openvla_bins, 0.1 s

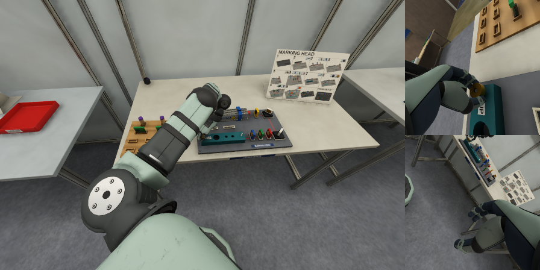R 543 434 255, 0 62 79, -26 -76 60, 51, tips 12 8 104, 20 71 105, 5 71 105, -8 34 56. L 10 7 749, 0 62 78, 75 -52 42, 21, tips 14 -24 103, 20 -58 105, 5 -56 104, -8 -36 47. Base. Head 40 52. Camera 653, 0 -62 -78

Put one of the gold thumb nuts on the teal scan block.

128 128 128 128 128 128 162 128 128 128 128 128 128 128 128 128 128 128 128 128 128 128 128 128 128 17 128 131 130 128 126 128 128 127 128 128 128 128 128 128 128 128 128
